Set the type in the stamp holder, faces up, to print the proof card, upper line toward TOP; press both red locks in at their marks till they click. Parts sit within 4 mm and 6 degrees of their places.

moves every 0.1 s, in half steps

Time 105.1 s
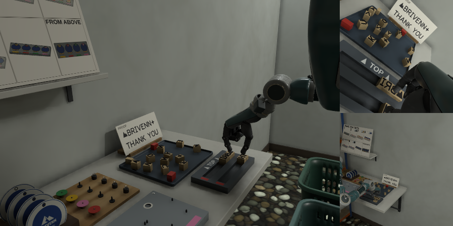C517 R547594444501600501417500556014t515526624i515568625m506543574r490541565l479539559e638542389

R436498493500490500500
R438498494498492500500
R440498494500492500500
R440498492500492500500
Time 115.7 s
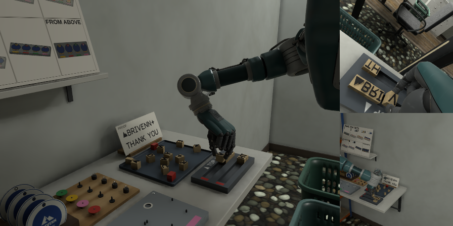C517 R536596439498600499581501441010t515529624i515564626m506545562r489543556l478542551e590524443

R500512498
Rt500509497
hold
hold
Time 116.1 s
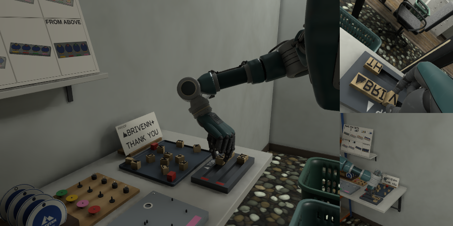C517 R536597439498600499581501441010t515529624i515564626m506545562r489543556l478542551e590525442

R502498498502498498500
R502500498503494493500
R500502498503492491500e483498505
R500502498e487492506
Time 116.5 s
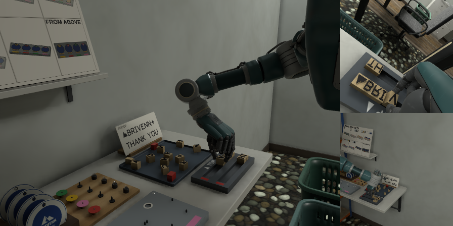C517 R536598439502600500583498444010t515529624i515564626m506545562r489543556l478542551e588525443

R502502500e497492505
R504504499
R502504498
R500504498
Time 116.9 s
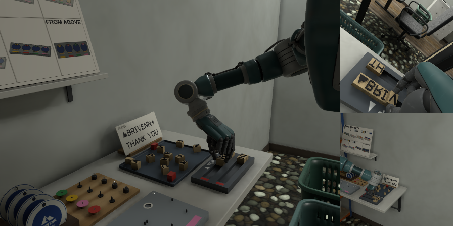C517 R536599439502600500583498444010t515529624i515564626m506545562r489543556l478542551e587525443

R500506498
R502506500
R504504499
hold
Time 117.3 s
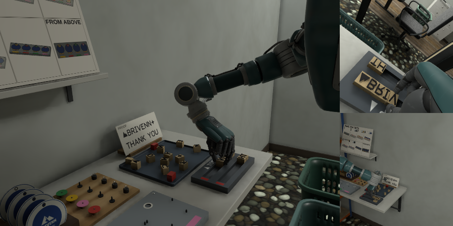C517 R536600439502600500583498444010t515529624i515564626m506545562r489543556l478542551e587525443

R502500500
hold
hold
Rt500507499i501492498
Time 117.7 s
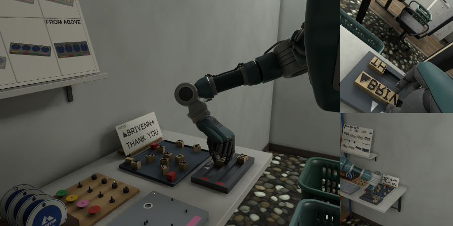C517 R536600439502600500583498444010t515529624i515564626m506545562r489543556l478542551e587525443

Rt500503499i500497499
Rt500499500i500501500
Ri500501500
Rt500498500i500502500
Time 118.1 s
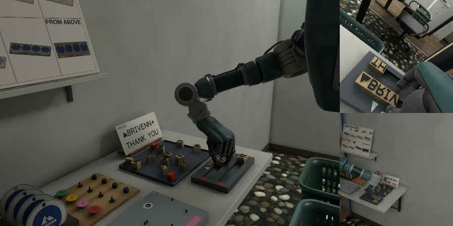C517 R536600440502600500583498444013t514527624i515566626m506545562r489543556l478542551e587525443

Rt500498500i500502500
hold
Ri500502500m500499504r500498502l500499501
Rm500499506r500498506l501498505
Rr500500505l500499503
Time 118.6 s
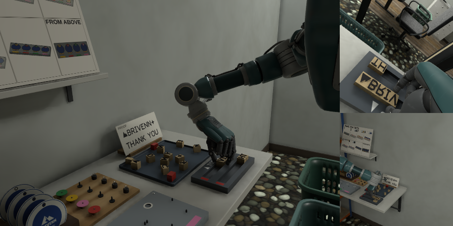C517 R536600440502600500583498444015t514526624i515569626m506544567r490541560l478540554e587525443

Rr500500503l501499505
Rm500498504r500500502l501499504
Rm500498504r500500502
R499498496t501499501r500500502l500500502
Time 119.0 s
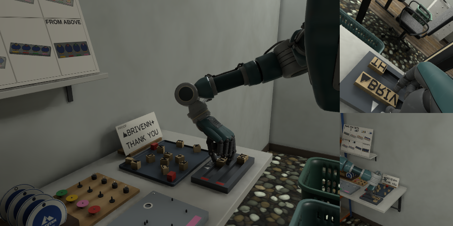C517 R536600440502600500583498444014t514526624i515569626m506542571r490541563l479539558e587525443

R500490498m500500502r500500502l500500502
R500478498m500501502r500500502
R502472498
R501474496r500499501
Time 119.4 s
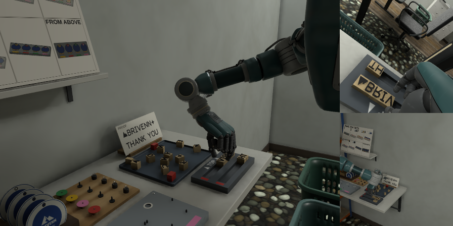C517 R536596440502600500583498444016t515525625i515569626m506542573r490541565l479539560e588524444

R498478500500508500500m500501501
R493480505500518500500
R492488510500526500500
R490494512500532500500
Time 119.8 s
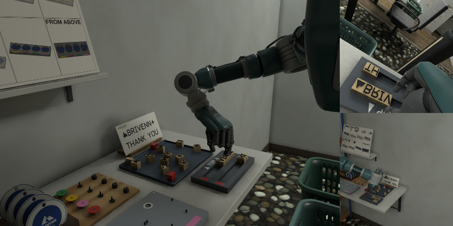C517 R535593441502600499574498433016t515525625i515569626m507543574r490540566l479539560e588522444

R490498514500534500500
R488498512500534502500
R488498512500534500500
R488498514500534500500
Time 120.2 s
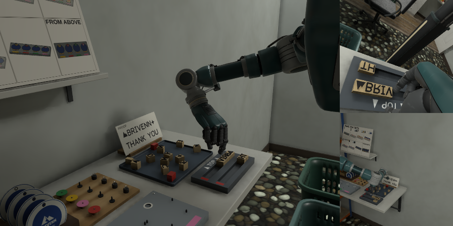C517 R532593445502600499554498416016t515525625i515569626m507543574r490540566l479539560e588522444

R488498514500534500500
R491498516502534502500
R491500516502534502500
R490500514500536500500
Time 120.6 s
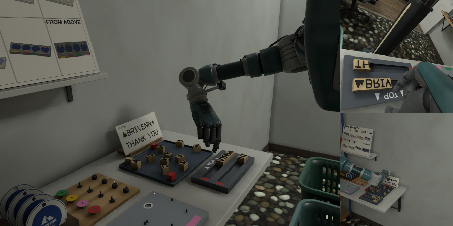C517 R530593449501600499531498405016t515525625i515569626m507543574r490540566l479539560e589522444

R488500514500536500500
R488500514500534502500
R488500514500534502500
R490500514500534500500
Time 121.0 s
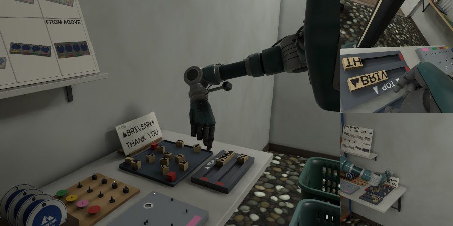C517 R527593452501600498505498400016t515525625i515569626m507543574r490540566l479539560e590522444

R488498512500534500500t500499500
R488498512502534500500
R488498514502534500500
R491498516502534502500e508492501
